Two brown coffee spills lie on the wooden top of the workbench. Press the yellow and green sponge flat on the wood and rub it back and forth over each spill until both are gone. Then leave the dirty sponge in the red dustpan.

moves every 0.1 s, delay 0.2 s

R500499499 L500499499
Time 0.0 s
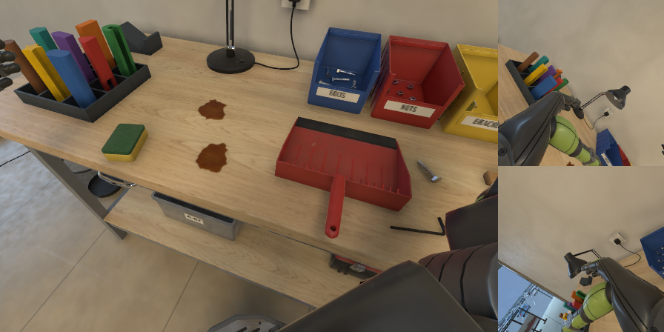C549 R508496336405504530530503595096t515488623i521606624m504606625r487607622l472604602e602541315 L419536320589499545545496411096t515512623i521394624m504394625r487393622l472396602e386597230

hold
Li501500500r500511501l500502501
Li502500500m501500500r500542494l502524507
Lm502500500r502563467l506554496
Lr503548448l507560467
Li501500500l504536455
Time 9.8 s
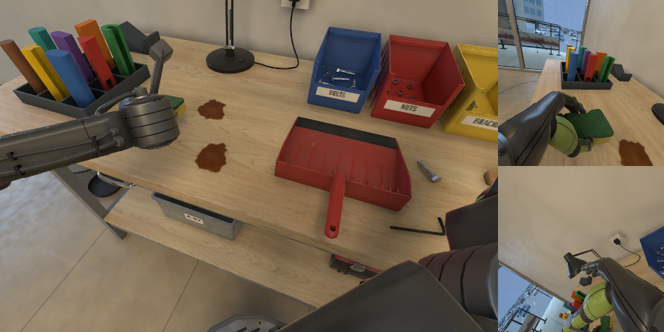C549 R508496336405504530530503595096t515488623i521606624m504606625r487607622l472604602e601541315 L452581360518567572596505471045t515484625i524426626m506424626r490459564l478460558e403550276

L541498525501512500500
L540503524501511500500e527505512
L536510521501510499500
L529516517501508499500e523519508
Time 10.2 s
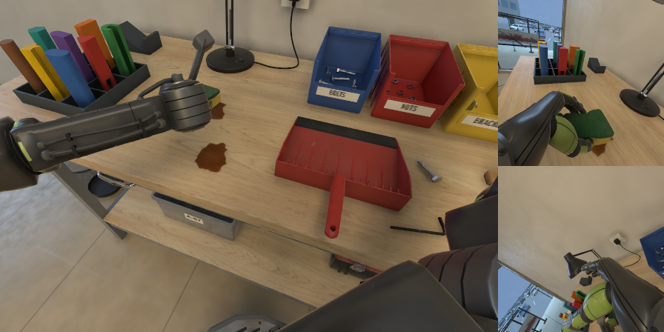C549 R508495335405504530530503595096t515488623i521606624m504606625r487607622l472604602e601540315 L473582373532567567588505453046t515485625i524426626m506424626r490459565l478460558e418551284

L520520512501506500500e518525505
L512519507501504500500e511519502
L507516503501503500500
L504510501
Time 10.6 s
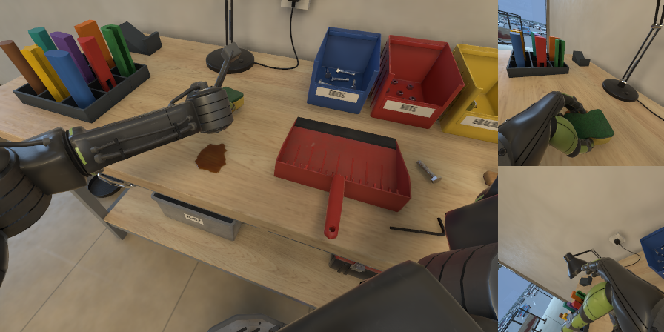C549 R508496335405504530530503595096t515488623i521606624m504606625r487607622l472604602e601540315 L483590379538566564584505445046t515485625i524426626m506424626r490459565l478460558e425559287

hold
hold
hold
L491502505
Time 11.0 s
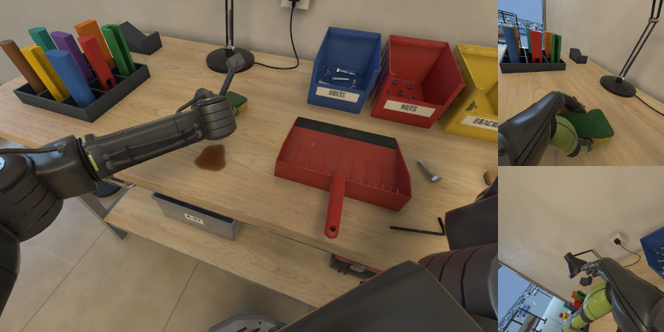C549 R508496335405504530530503595096t515488623i521606624m504606625r487607622l472604602e601540315 L484592380539566564583506444046t515485625i524426626m506424626r490459565l478460558e426560287

L482503511499501499500
L471502518
L464501522e491499497
L466501519t499493499e493498498
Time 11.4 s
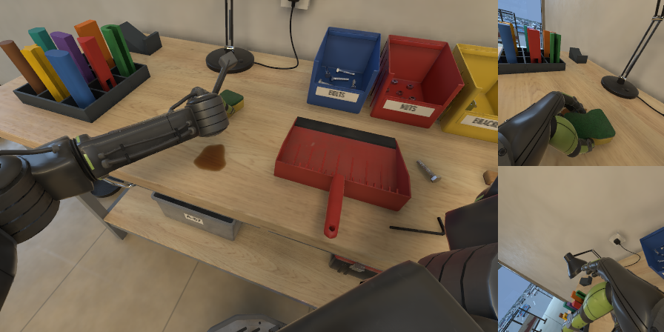C549 R508496336405504530530503595096t515488623i521606624m504606625r487607622l472604602e601540315 L480593383540566563582505443046t516486625i524426626m506425626r490459565l478460558e425561287

L474500512e494499498
L492500499e497501499
L508500488e499499500
L523500478
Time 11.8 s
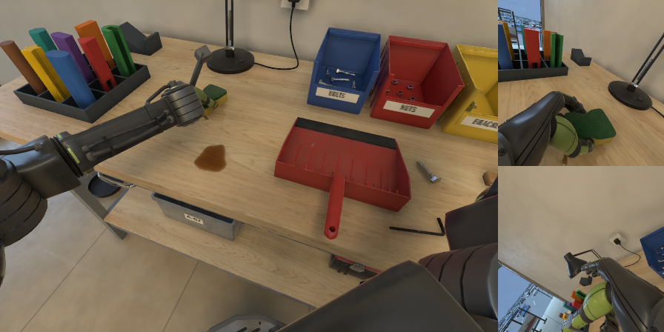C549 R508496336405504530530503595096t515488623i521606624m504606625r487607622l472604602e601541315 L469594390540566563582504443046t516486625i524426626m506425626r490459565l478460558e422561285

L532500472
L531500474
L521500481
L503500493e500500500
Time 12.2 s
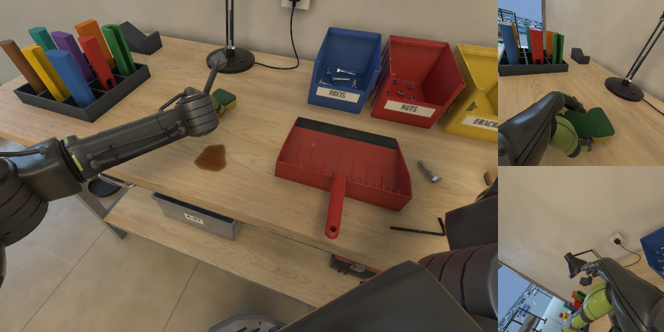C549 R508496335405504530530503595096t515488623i521606624m504606625r487607622l472604602e601540315 L479593381540566564582505444045t516485625i524425626m506424626r490459565l478460558e422561285

L486500504e493496498
L471500514
L463501519
L465500517
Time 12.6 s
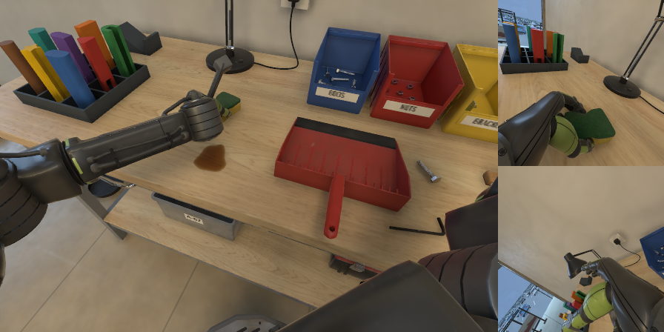C549 R508496335405504530530503595096t515488623i521606624m504606625r487607622l472604602e601540315 L478593380540566563582505443045t516486625i524425626m506425626r490459565l478460558e421561286

L475500511
L492500499
L510500488e500498500
L525500479e505499502
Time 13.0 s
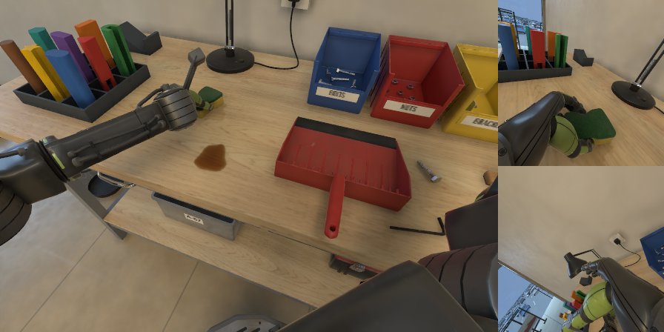C549 R508496336405504530530503595096t515488623i521606624m504606625r487607622l472604602e601540315 L466593386540566563582505443046t516486625i524426626m506425626r490459565l478460558e417561284

L534500475e512501505
L532500477e511501504
L524498481
L509485479500504500500
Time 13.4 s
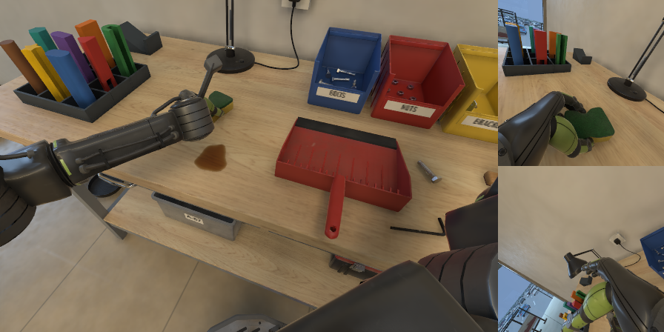C549 R508496335405504530530503595096t515488623i521606624m504606625r487607622l472604602e601541315 L478593377540566564582505444045t515485625i524425626m507424626r490459565l478460558e420561285

L496472473500508500500
L486473466500511500500
L483483460499513500500e457489477
L483495458499514500500e457493473
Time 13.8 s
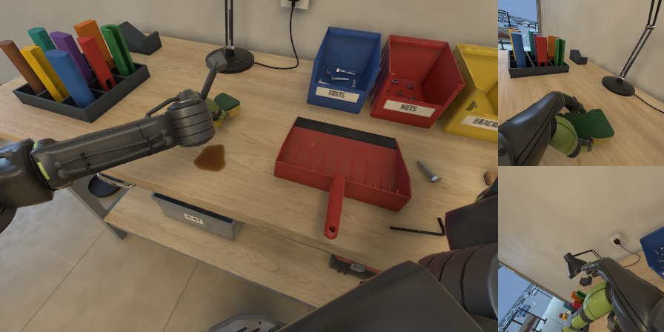C549 R508496335405504530530503595096t515488623i521606624m504606625r487607622l472604602e601540315 L479586368544566561578505438045t515485625i524425626m506424626r490459565l478460558e415558283

L484506458499514500500e461501471
L486520463500513501500e468511472
L489527469500511501500e475515475
L499519475
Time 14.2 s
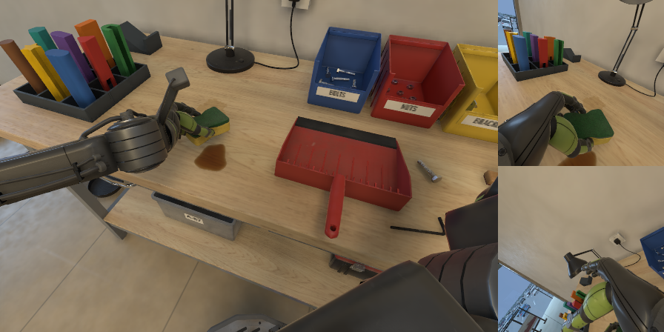C549 R508495336405504530530503595096t515488623i521606624m504606625r487607622l472604602e601540315 L473586351554567550564505424045t515485625i524425626m506424626r490459565l478460558e397556272

L510507477
L520502471499501500500
L525501465e507504507
L523500469e510503509
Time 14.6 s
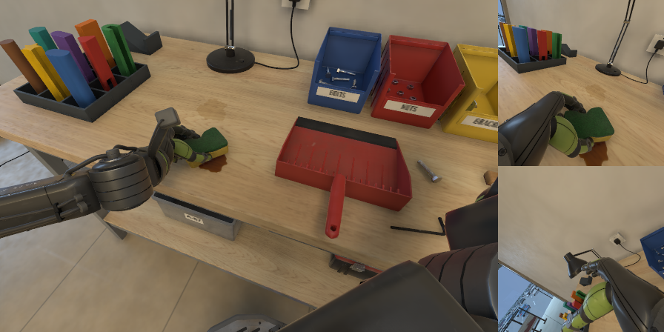C549 R508496336405504530530503595096t515488623i521606624m504606625r487607622l472604602e602541315 L474593341558567546559506419045t515484625i524425626m507424626r490459565l478460558e391561265

L517500479e511503509
L506501496e504501504
L494501512e498497499
L484500527e495496496
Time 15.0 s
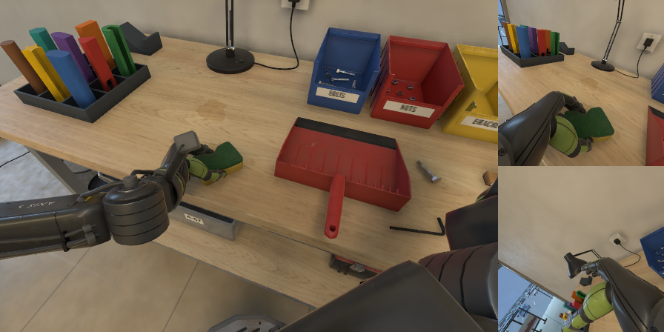C549 R508496336405504530530503595096t515488623i521606624m504606625r487607622l472604602e602541315 L482593330558568546558505419045t515484625i524425626m507424626r490459565l478460558e394563268

L478500535e494496495
L479500533e496495497
L485500524
L497500506
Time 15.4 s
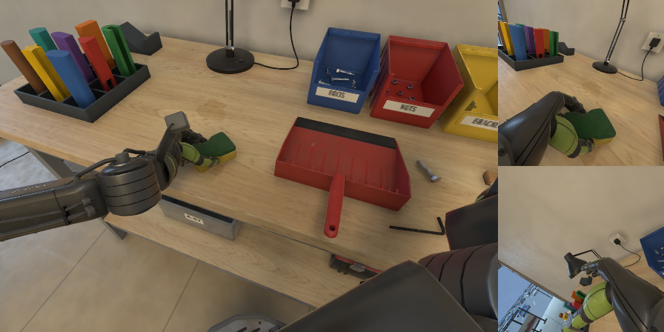C549 R508496336405504530530503595096t515488623i521606624m504606625r487607622l472604602e601541315 L476593342558568545558505418045t516486625i524426626m506425626r490459565l478460558e393562267

L509499490
L520500476e508504507
L527500467e512505510
L525500469e512506510
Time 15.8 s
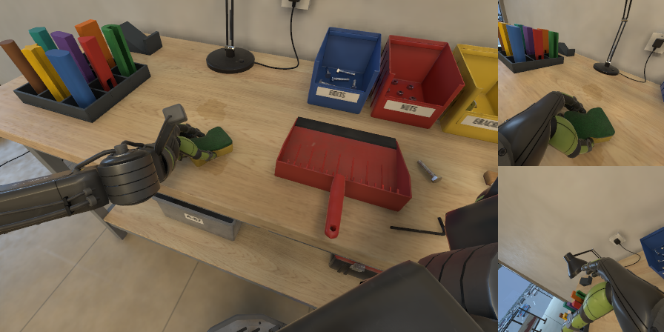C549 R508496336405504530530503595096t515488623i521606624m504606625r487607622l472604602e602541315 L476593343558568545558505419045t515485625i524425626m506424626r490459565l478460558e393561267

L519500479e511505509
L506500497e505502504
L494500513e498498499
L483500527e495496496
